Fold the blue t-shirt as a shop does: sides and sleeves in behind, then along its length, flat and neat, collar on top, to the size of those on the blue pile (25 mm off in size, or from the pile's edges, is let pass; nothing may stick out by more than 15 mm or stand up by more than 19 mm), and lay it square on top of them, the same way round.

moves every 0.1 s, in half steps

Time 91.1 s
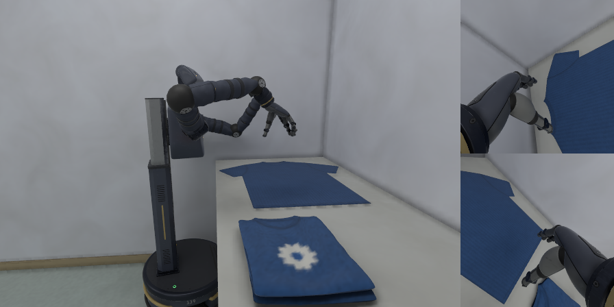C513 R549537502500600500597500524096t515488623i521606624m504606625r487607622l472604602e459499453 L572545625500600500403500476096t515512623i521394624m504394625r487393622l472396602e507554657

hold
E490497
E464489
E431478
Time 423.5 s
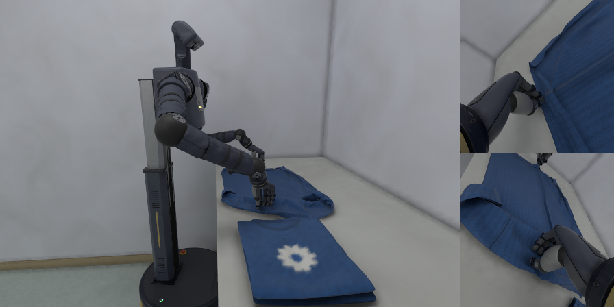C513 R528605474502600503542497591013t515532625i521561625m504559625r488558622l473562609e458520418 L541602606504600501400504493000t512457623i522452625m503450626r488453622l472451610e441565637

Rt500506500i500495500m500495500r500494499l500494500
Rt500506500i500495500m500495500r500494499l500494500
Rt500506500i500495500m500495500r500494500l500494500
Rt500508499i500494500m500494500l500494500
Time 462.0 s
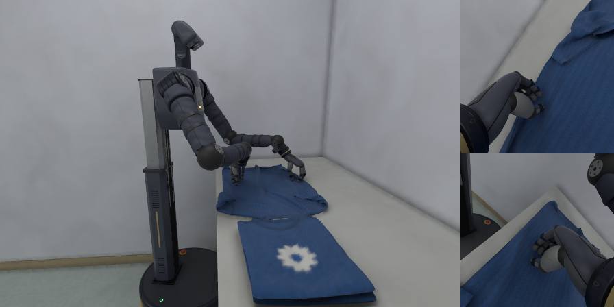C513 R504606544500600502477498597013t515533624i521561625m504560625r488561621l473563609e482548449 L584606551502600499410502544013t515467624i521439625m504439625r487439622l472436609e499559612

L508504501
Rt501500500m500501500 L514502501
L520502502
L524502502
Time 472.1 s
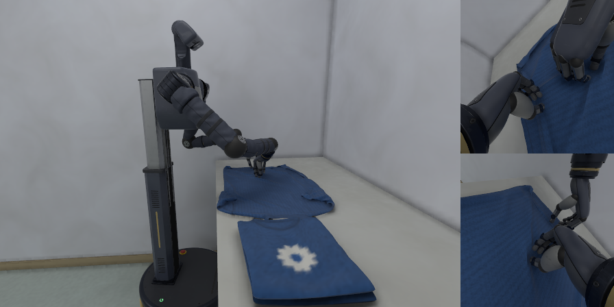C513 R536606569499600501469498595013t515533624i521561625m504560625r488561621l473563609e503546482 L533602600501600500400501494014t515468624i521439625m504439625r487439622l472436609e433566626

L501524486
L501514492
L502504498
L500502500
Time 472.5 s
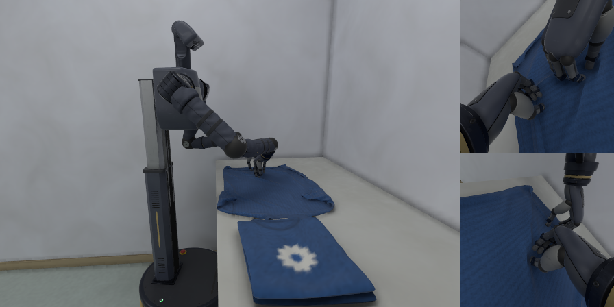C513 R536606569499600501469498595013t515533625i521561625m504560625r488561621l473563609e503546482 L533605598501600500400501494014t515468624i521439625m504439625r487439622l472436609e433567624

Lm500501500
Rt500497500
hold
L500500504t501499500
L499500512
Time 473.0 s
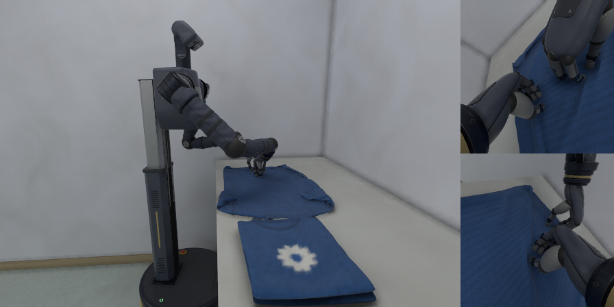C513 R536606569499600501469498595013t515532624i521561625m504560625r488561621l473563609e503546482 L533606599501600500400501494013t515467624i521439625m504440625r487439622l472436609e433567624

L498500520
L498500524
L498500528t499500500m500499501
Rt500498501 L499500532
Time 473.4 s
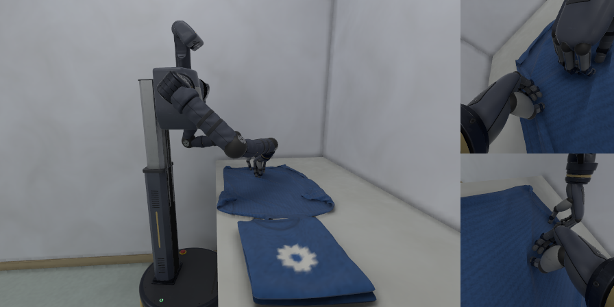C513 R536606569499600501469498595013t515532624i521561625m504560625r488561621l473563609e503546482 L533605603501600500400501494012t516467624i521439625m504440625r487439622l472436609e432566628

L499502532
L499502534
L497500536
L497500538t500501500
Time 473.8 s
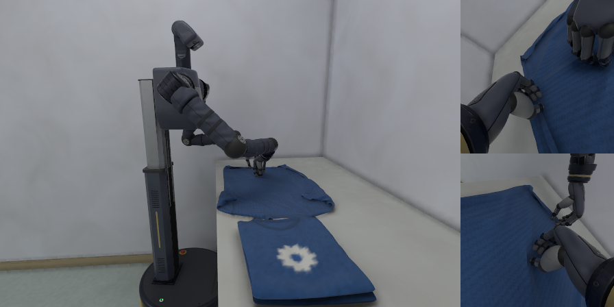C513 R536606569499600501469498595013t515533625i521561625m504560625r488561621l473563609e503546482 L532605612502600500400501494012t515467624i521439625m504439626r487439622l472436609e431563634

Ri500499500 L497500536m500499500
L499500534
L499500532
L498500528
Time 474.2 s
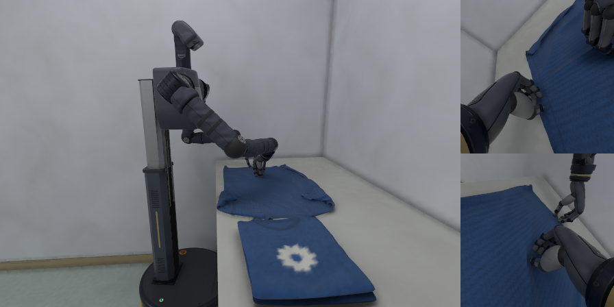C513 R536606569499600501469498595013t515533625i521561625m504560625r488561621l473563609e503546482 L532605618502600500400502494014t515467624i521439625m504439626r487439622l472436609e430561639

L498500524
L500500522
L499500516
Rt500498500
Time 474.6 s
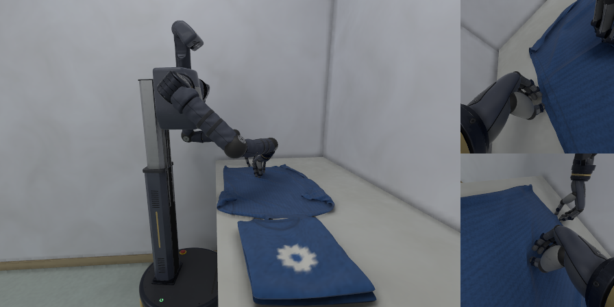C513 R536606569499600501469498595013t515532625i521560625m504560625r488561621l473563609e503546482 L532605623501600500400501494014t515468624i521439625m504438626r487439622l472436609e429559642

hold
hold
R503480494t500489500i500510500m500509500r500509500l500509500 L504488496t500509500i500491500m500492499r500491500l500491500
R505456490500504500500t500486500i500513500m500510500r500510500l500510500 L505476494500500498500i500490500m500491499
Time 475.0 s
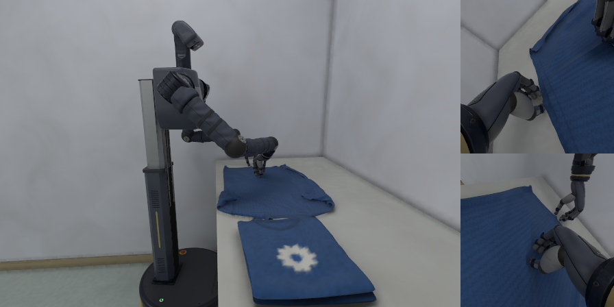C513 R537603568499600501469498595024t515526624i521566625m504565625r488566621l472568609e503546482 L532604623502600500400502494023t515472624i521435625m504434625r487434622l472431610e429559642

R509450485502508498500t500491500i500509500 L509468491m500493500r500492500
R510460481500512500500t500499500i500502500 L511468489500500498500
R514470475500518500500 L515474489
R517478468502524500500t500502500 L517484489
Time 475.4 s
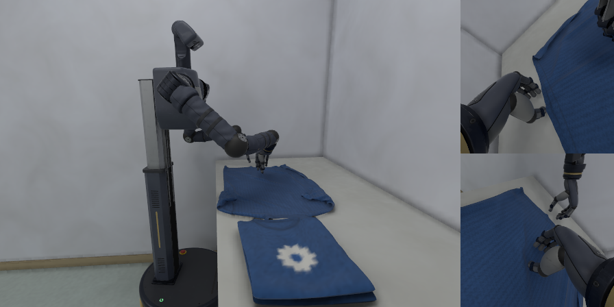C513 R539595563500600502480498598034t515522624i521571625m504570625r488571621l472573609e504544475 L535598621503600500400503494032t515476624i521430625m504430625r487429622l472427609e432560642

R521484460502530500500 L523490488
R524486454502532500500t500501500 L527492488
R527486444500532500500e486490447 L531492487
R531484437500534500500 L535492487
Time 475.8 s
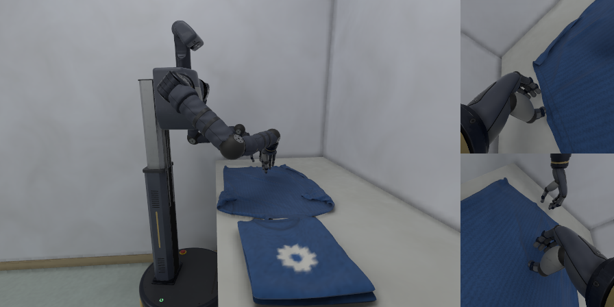C513 R545591552501600502504498600033t515523624i521571625m504570625r488571621l472573609e500543465 L541596618503600500400503494032t515476624i521430625m504430625r487429622l472427609e439563641

R534486429502534500500 L541492489
R538490423502534500500 L545494488
R541492414500534500500 L549494488
R543492410500534500500 L553494488
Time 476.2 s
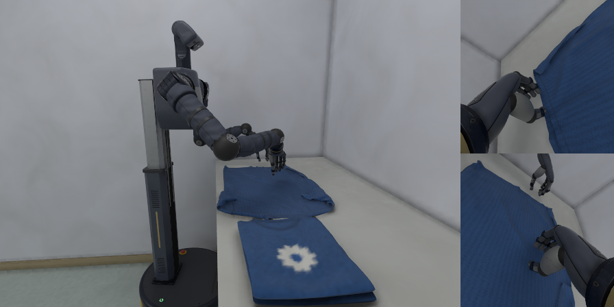C513 R553589535501600503529497596032t515523624i521571625m504570625r488571621l472573609e495541453 L551595615503600500400503494032t515476624i521430625m504430625r487429622l472427609e449565638

R544494406502532500500 L555496489
R544494404502532500500 L555498491
R544496402500530500500 L553498492
R544498404500528500500 L554496494
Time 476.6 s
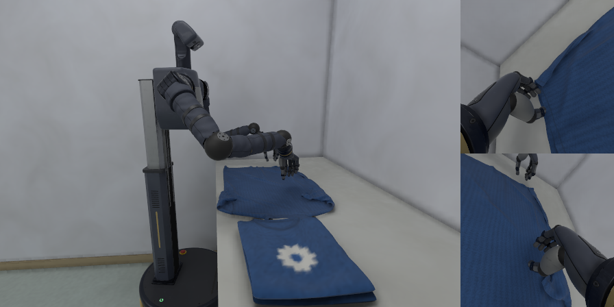C513 R563588514502600504551495586032t515523624i521571625m504570625r488571621l472573609e489538444 L563594613503600500400502494032t515476624i521430625m504430625r487429622l472427609e462566636

R543500410500524500500 L552498494500500498500
R539500416500522500500 L548500494
R536498423500520500500 L544500496
R529498433500518500500 L538498497
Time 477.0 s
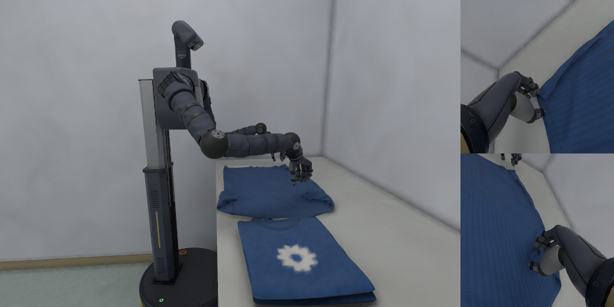C513 R571588496503600504564495577032t515523624i521571625m504570625r488571621l472573609e486535439 L573594612503600500400503494032t515476624i521430625m504430625r487429622l472427609e472566633

R519498460 L522498498
hold
R500500502500500498500
R498500502
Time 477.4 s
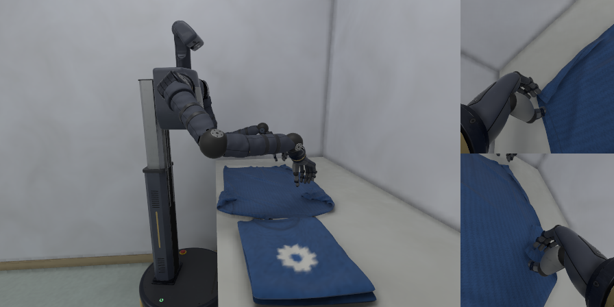C513 R572588493503600504566495575032t515523624i521571625m504570625r488571621l472573609e486534438 L575594612503600500400503494032t515476624i521430625m504430625r487429622l472427609e474565632

hold
hold
hold
R500500504500508500500 L500502498500498500500
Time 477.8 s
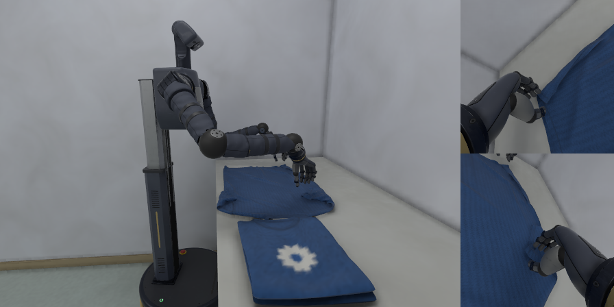C513 R573588493504600504567495574032t515523624i521571625m504570625r488571621l472573609e485534438 L575594612503600500400503494032t515476624i521430625m504430625r487429622l472427609e474565632

R501500508500516500500e498496496 L500502496502496498500
R501502510500520498500 L501502494502494496500
R503502510502524498500 L504502496500494496500
R503506512502528498500 L504506496500494498500
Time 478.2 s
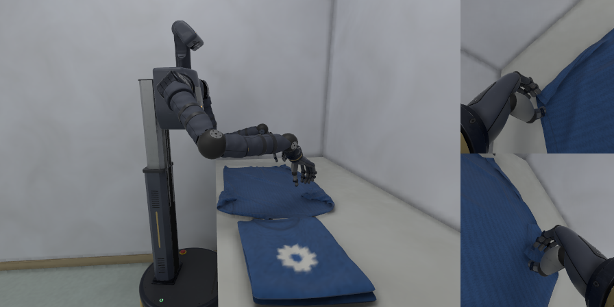C513 R573588495505600504578493562032t515523624i521571625m504570625r488571621l472573609e484535438 L576595611506600500401506489032t515476624i521430625m504430625r487429622l472427609e473566630

R507508511500530498500 L504508496502492496500
R507512513500532498500 L503512494502492496500
R509514511502534498500 L504514496500492496500
R509516509502536498500 L504514498500492496500
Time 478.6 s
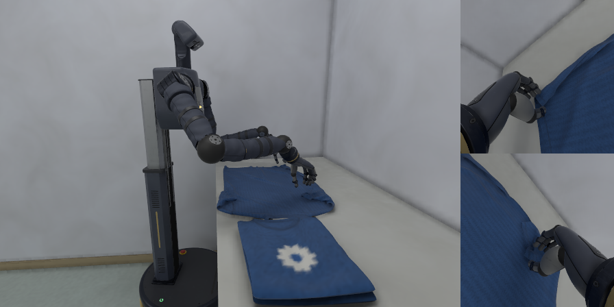C513 R575591497507600503591492541032t515523624i521571625m504570625r488571621l472573609e483539441 L577597610508600501402509484032t515476624i521430625m504430625r487429622l472427609e473567627

R513518507502536496500 L504516498502490496500
R513522507500534496500 L504518500
R510526505500530498500 L504520500500498498500
R510528503500526498500 L504522502
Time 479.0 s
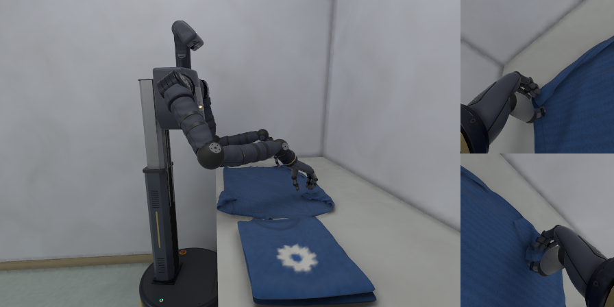C513 R578596499510600502598490518032t515523624i521571625m504570625r488571621l472573609e482546448 L578601610510599502403510480032t515476624i521430625m504430625r487429622l472427609e472568624

R510530503500520500500 L504522500
R512540501500512500500 L504518500
R510548501 L504514500
R504534502 L502510500
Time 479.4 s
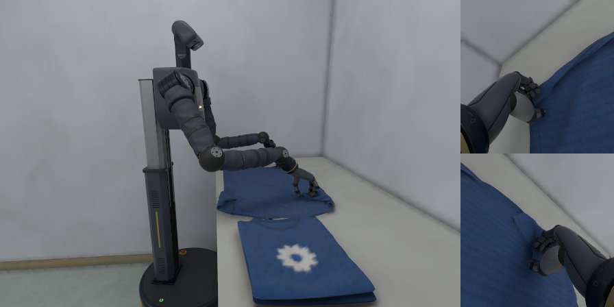C513 R580604499510600501599490511032t515523624i521571625m504570625r488571621l472573609e482551453 L579605610510599502403510480032t515476624i521430625m504430625r487429622l472427609e472568624

R502512500
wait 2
R500502500
hold
Rt500505500i500495500m500496500r500496500l500495500 Lt500496500i500504500m500505500r500506500l500505500
